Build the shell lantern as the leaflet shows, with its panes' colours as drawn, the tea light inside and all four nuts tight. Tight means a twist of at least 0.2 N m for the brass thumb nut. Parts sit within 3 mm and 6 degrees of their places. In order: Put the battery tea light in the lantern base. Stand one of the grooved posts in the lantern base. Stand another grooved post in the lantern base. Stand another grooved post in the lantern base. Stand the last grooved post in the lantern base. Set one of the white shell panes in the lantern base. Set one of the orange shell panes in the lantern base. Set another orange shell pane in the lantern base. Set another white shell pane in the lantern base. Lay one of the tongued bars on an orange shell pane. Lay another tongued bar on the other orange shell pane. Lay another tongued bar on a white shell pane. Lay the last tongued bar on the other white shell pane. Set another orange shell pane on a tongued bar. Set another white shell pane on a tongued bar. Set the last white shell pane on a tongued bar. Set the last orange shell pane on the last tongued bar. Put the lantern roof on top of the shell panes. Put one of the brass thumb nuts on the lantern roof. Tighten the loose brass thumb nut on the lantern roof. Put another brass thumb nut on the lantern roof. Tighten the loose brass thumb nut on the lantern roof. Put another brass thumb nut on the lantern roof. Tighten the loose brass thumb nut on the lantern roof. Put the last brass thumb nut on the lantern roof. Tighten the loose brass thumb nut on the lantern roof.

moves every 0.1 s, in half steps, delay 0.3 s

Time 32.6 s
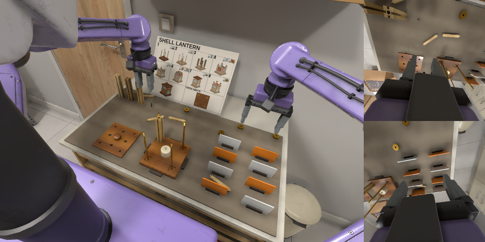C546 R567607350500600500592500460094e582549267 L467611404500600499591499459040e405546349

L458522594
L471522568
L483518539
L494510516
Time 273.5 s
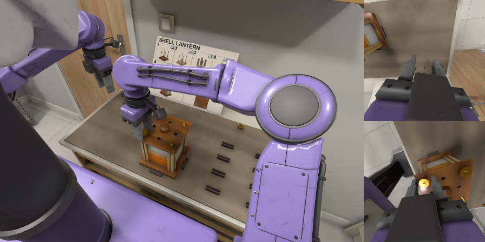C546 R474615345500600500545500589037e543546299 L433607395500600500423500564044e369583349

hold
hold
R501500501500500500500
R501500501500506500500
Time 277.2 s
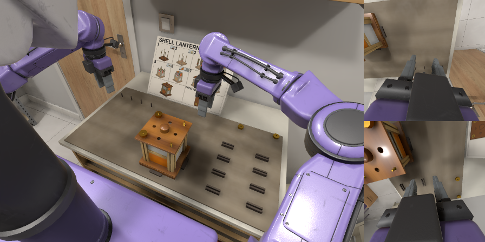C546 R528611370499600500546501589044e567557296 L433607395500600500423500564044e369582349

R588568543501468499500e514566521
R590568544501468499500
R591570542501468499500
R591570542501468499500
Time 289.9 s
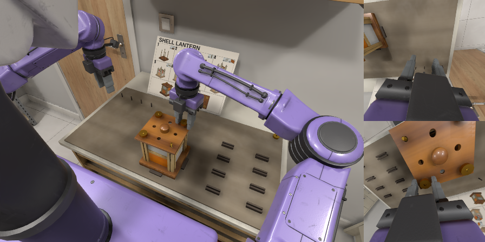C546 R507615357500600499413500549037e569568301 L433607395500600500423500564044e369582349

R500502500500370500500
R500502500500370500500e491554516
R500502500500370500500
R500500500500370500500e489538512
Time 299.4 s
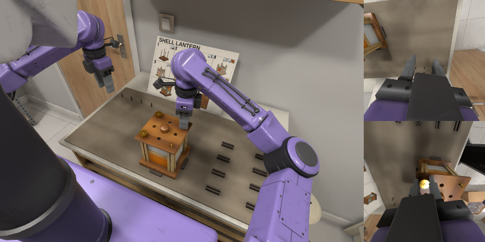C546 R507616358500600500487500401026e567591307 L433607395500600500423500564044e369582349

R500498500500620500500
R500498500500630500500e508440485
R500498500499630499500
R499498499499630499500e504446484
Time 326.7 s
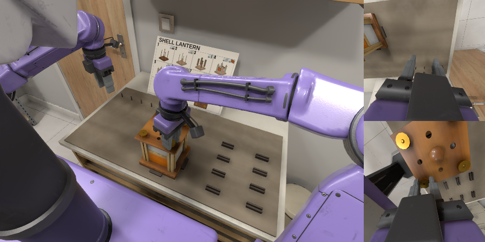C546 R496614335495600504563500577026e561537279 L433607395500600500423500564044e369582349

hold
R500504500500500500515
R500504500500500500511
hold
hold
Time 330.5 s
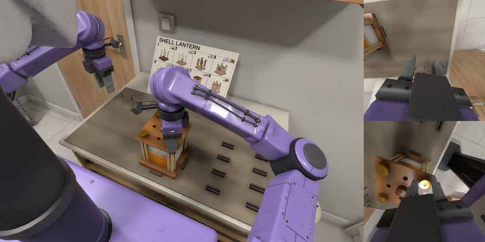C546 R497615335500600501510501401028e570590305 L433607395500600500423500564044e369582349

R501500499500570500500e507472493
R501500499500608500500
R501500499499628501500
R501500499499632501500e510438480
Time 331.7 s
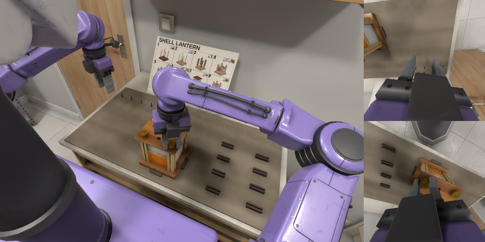C546 R497615335500600500400500494026e572568298 L433607395500600500423500564044e369582349

R501498501499630501500
R501498501500630500500e473440470
R501498501499630499500
R501498501499632499500
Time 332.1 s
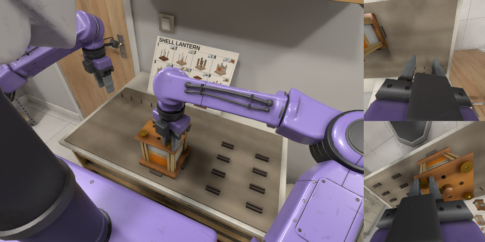C546 R497615335500600500429500570026e570556293 L433607395500600500423500564044e369582349

R501498501499632499500e460442464
R500498500499632499500
R500498500499630499500e453450465
R500498500499630499500
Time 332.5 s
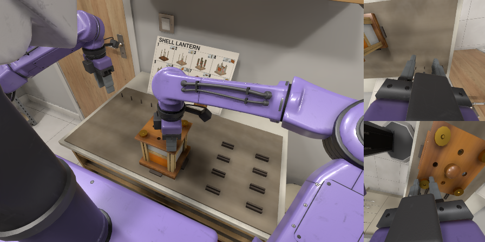C546 R497616335499600500505500600026e564545287 L433607395500600500423500564044e369582349

R500498500499630501500
R500498500499632501500e439456460
R500496500500632500500e439462463
R500496500500630500500e462478479
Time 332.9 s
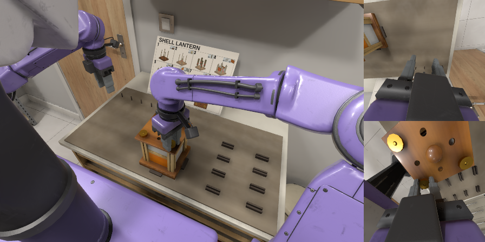C546 R497616335500600500577500563026e556536280 L433607395500600500423500564044e369582349

R500496500500630500500e483490490
R500496500500630500500e496496496
R500496500500630500500e493496496
R500496500500630500500e499500499
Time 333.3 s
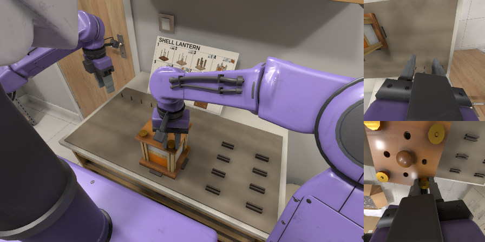C546 R497616335499600500599501485026e545529274 L433607395500600500423500564044e369582349

R500498500500632500500e484492491
R500498500500606500500
R500496500500562500500
hold
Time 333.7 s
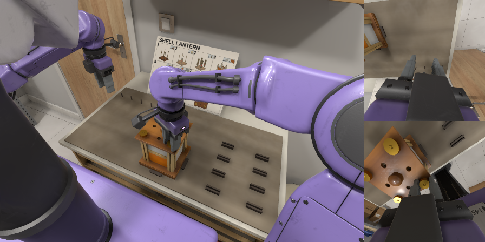C546 R497616335500600500555500417026e544528273 L433607395500600500423500564044e369582349

hold
hold
hold
hold
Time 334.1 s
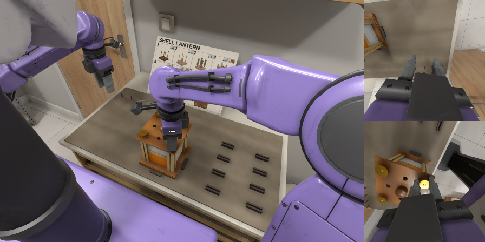C546 R497616335500600500510500401026e540526271 L433607395500600500423500564044e369582349

hold
hold
R499494499
hold
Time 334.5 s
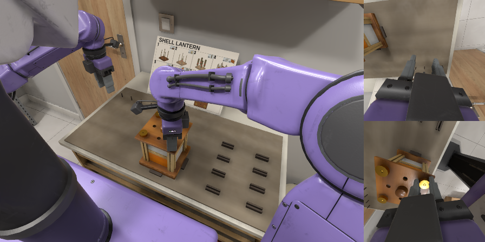C546 R497616335500600500510500401026e540526271 L433607395500600500423500564044e369582349

hold
hold
hold
R500496500501500501515
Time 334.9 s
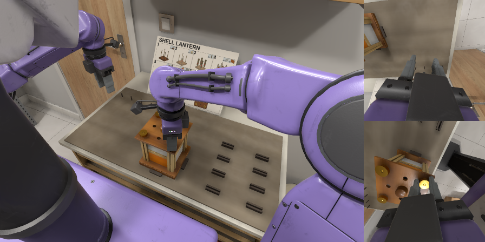C546 R497615335500600500510500401026e540526271 L433607395500600500423500564044e369582349

R500496500501500501511
hold
hold
R501500499500492500500
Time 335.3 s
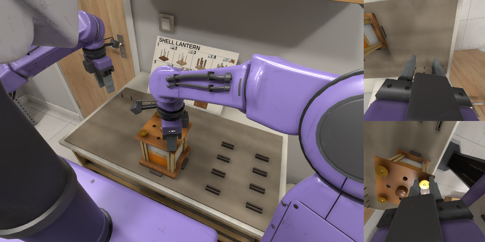C546 R497615335500600500510500401031e540526271 L433607395500600500423500564044e369582349

R501500499500454500500
R501500499500410500500e552526529
R501502499500380500500
R501500501500372500500e570542542
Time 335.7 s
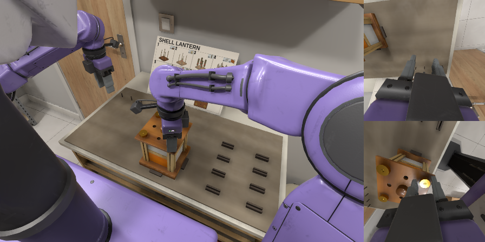C546 R497615335500600501511501401037e540526271 L433607395500600500423500564044e369582349

R500500500500370500500
R500500500500370500500e557550541
R499500499500370500500
R500500500501370499500e549556539
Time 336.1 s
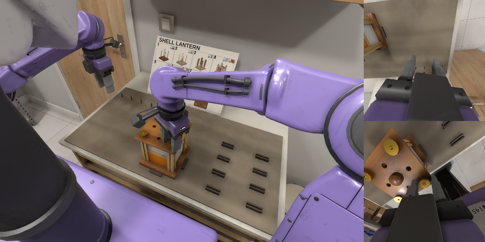C546 R497615335499600501570501429037e551532277 L433607395500600500423500564044e369582349

R500500500501370499500
R500500500500370500500e540558539
R500500500500370500500
R500500500500370500500e531562534
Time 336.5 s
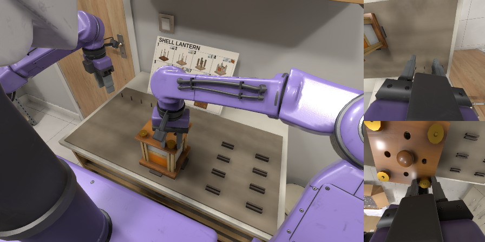C546 R497615335499600500600501504037e561541284 L433607395500600500423500564044e369583349

R500502500500370500500
R500500500500370500500e523564531
R500500500500368500500
R500500500500368500500e517564529
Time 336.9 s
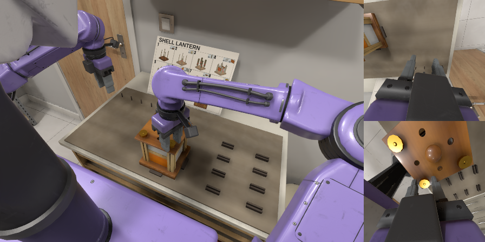C546 R497615335499600500564501577037e568551290 L433607395500600500423500564044e369582349

R501500499503370500500
R501500499501370501500e508566527
R500500500500370500500
R500500500501370499500e497566527
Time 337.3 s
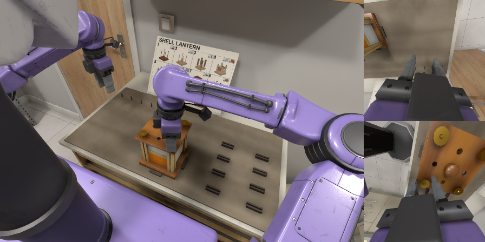C546 R497615335500600499485501599037e571563296 L433607395500600500423500564044e369582349

R500502500501370499500
R499502499500370500500e494564522
R501502499500370500500
R501500499500370500500e490560517
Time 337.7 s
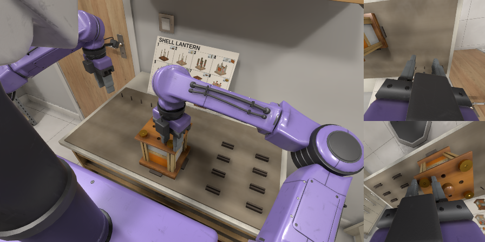C546 R497615335500600499417500555037e572574301 L433607395500600500423500564044e369582349

R500500500501370501500e492544512
R497500500501370501500e493526507
R497500500501370499500e497508503
R499500499501368499500e500498500
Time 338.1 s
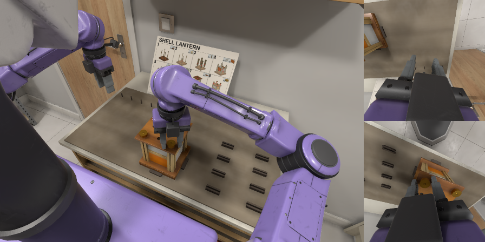C546 R497615335500600500403500475037e571586304 L433607395500600500423500564044e369582349

R500500500500368500500
R500500500500376500500
R500500500500416500500
R500500500500460500500
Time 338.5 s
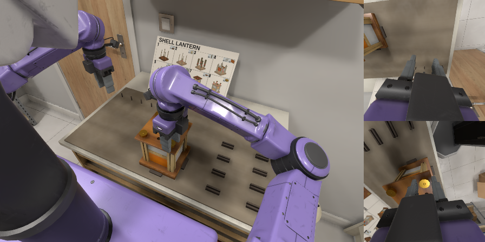C546 R496615335500600501453500412037e570589305 L433607395500600500423500564044e369583349

hold
R501500499500500500463
hold
hold
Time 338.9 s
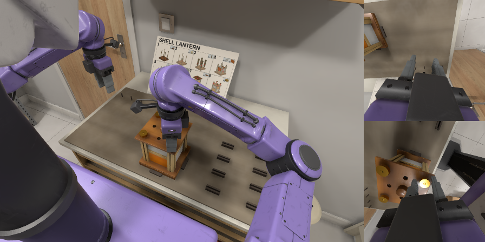C546 R496615335500600500510500400037e568593306 L433607395500600500423500564044e369583349

R500500500
R500500500500508500500
R500500500500546500500
R501500499500590500500
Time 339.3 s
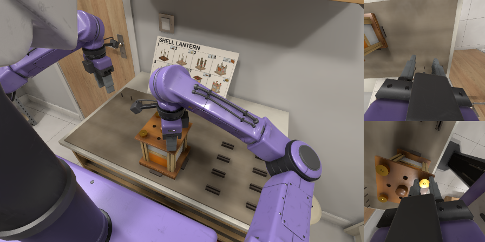C546 R496615335500600500510500401026e569593306 L433607395500600500423500564044e369583349

R501500499500620500500
R501500499499630499500
R501500499499632499500e509434481
R501500499499632499500
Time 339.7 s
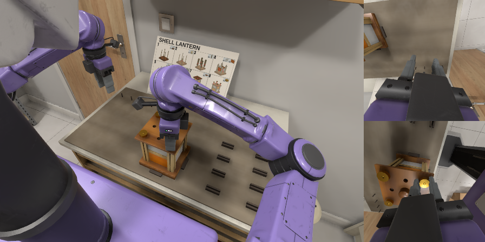C546 R496615335499600501484500401026e570590305 L433607395500600500423500564044e369582349

R501500499499632499500e503436479
R501500499499632501500
R501500499499632501500e499438475
R501500499499632501500
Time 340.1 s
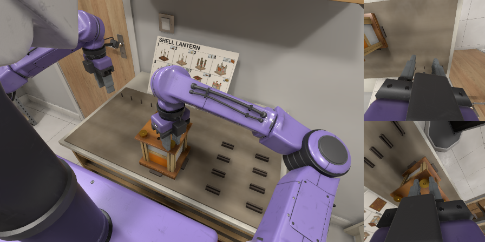C546 R497615335500600501417500445026e572578302 L433607395500600500423500564044e369582349

R501498499497632500500e490436472
R500498497497632500500
R499498499500632500500e483440471
R499498499500630500500
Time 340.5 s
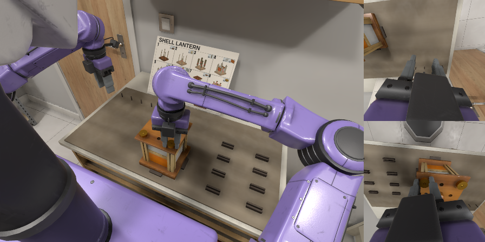C546 R497615335500600500403500525026e572566297 L433607395500600500423500564044e369582349

R499498499499630499500
R499498499499630499500e472440469
R499498499500630500500
R500498500499630501500
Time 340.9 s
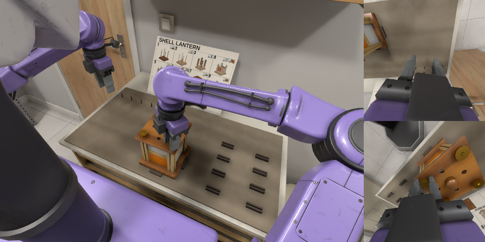C546 R497615335500600500454500589026e569554292 L434607395500600500423500564044e369583349

R499498499499632501500e459444465
R497498500497632500500
R499498501497630500500e447452466
R499498501497630500500
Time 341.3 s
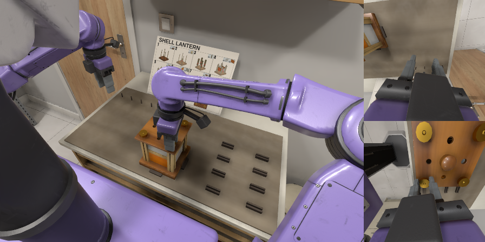C546 R497615335499600500535500594026e563543285 L434607395500600500423500564044e369582349

R499498501500630500500e443458462
R500498500500632500500
R501498501500630500500e453472471
R501498501500630500500e475486486
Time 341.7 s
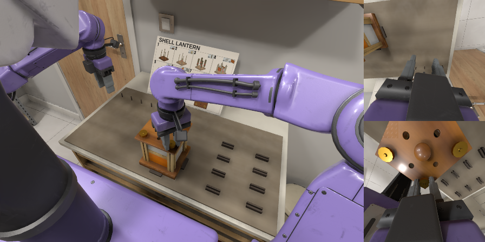C546 R497615335499600500593501536026e553534279 L433607395500600500423500564044e369583349

R501500501500630500500e494496497
R501498501500630500500e497498500
R501498501500632500500e490496493
R503498500499624499500
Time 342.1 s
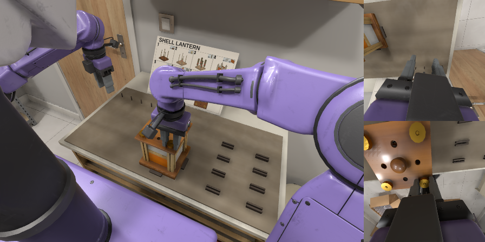C546 R497615335499600500589501455026e545528273 L433607395500600500423500564044e369582349

R503498500499584499500e471488484
R503498500499540499500
hold
hold
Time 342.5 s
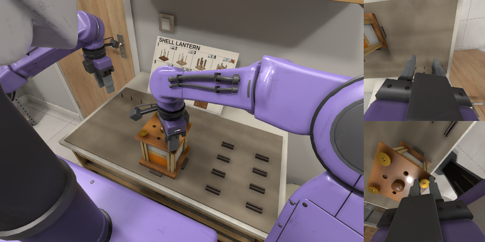C546 R496615335499600501527501404026e542527272 L433607395500600500423500564044e369582349

hold
R500498500500500500515
R500498500500500500511
hold
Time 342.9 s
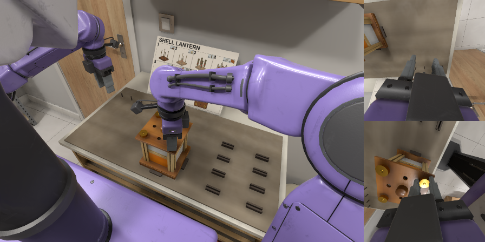C546 R497615335499600501510501400026e540526271 L433607395500600500423500564044e369582349

hold
R501500499500492500500
R500500497500452500500
R500500497500410500500e551524527
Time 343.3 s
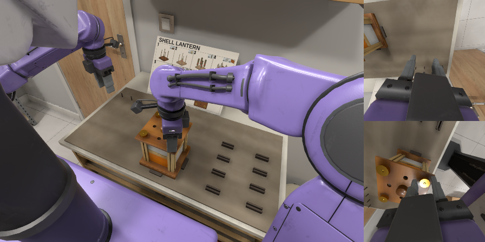C546 R497615335499600501510501400037e540526271 L433607395500600500423500564044e369582349

R500502500500380500500
R501500501500372500500e567540542
R501500501500370500500
R500500500500370500500e559548540
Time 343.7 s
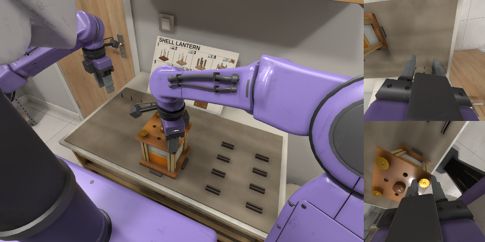C546 R496615334499600501535501407037e544528273 L433607395500600500423500564044e369582349

R500500500500370500500
R500498500501370501500e550556537
R500500500503368500500
R500502500501368499500e541560538
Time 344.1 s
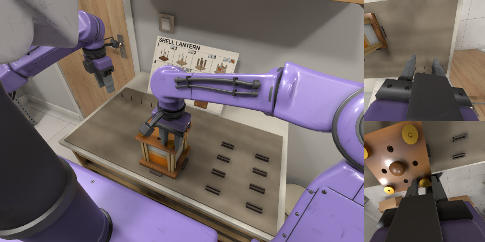C546 R497615335499600500593501463037e556535280 L433607395500600500423500564044e369582349

R500502500501370499500
R500500500500370500500e531562537
R500500500500370500500
R500500500500370500500e523562531
